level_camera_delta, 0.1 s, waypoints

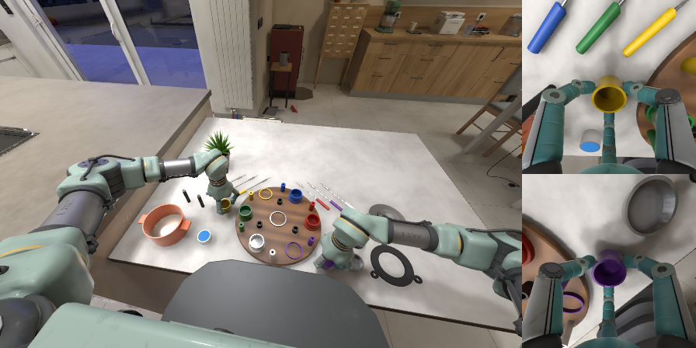R 222 636 204, 0 100 0, -6 0 -100, 46, tips 0 -31 146, 27 15 147, -27 15 146. L -151 635 421, 0 100 0, 91 0 41, 46, tips 0 32 146, 27 -15 146, -27 -15 146. Base. Camera 667, 0 73 68, 100 0 0

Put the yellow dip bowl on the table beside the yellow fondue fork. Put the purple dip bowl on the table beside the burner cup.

R500500500500500500510t500493500i506503500m495503500 L500501500500501500509t500506500i505497500m495497500 B500500500
